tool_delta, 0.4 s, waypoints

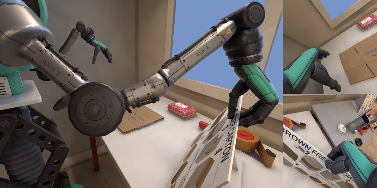R 241 176 318, -26 95 17, 80 31 -52, 0, tips 16 38 123, 21 51 125, 5 51 125, -12 52 121, -28 52 109. L -246 119 918, 0 100 0, -77 0 -64, 96, tips 15 12 123, 21 -106 124, 4 -106 125, -13 -107 122, -28 -104 102. Base. Camera 435, 0 34 94, 100 -1 0

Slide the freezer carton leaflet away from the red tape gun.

R465550483499511532501t501517494i499492496m500493497r499499500l500500500 L500500500 B500500500
